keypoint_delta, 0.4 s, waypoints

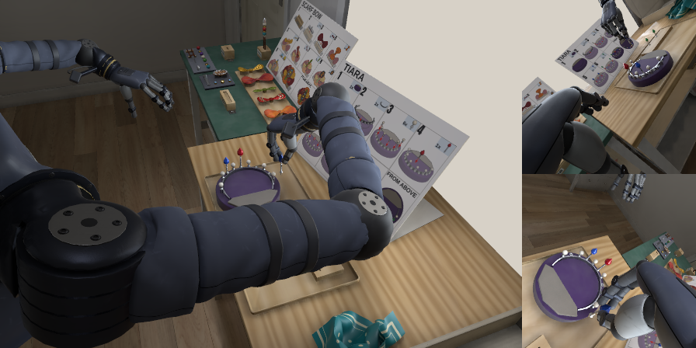R 52 580 726, 0 100 3, -72 -3 69, 6, tips 15 36 124, 23 56 126, 6 58 125, -10 42 56, -21 41 51. L -313 593 951, 34 94 -8, -91 35 22, 96, tips 15 12 123, 21 -106 124, 4 -106 125, -13 -107 122, -28 -104 102. Base. Camera 738, 0 66 75, 100 -1 0

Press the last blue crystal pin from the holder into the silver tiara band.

R450523575495500503509500500t500509497i499496499m501496498r500500500l501499501 L500500500t500500500 B500500500
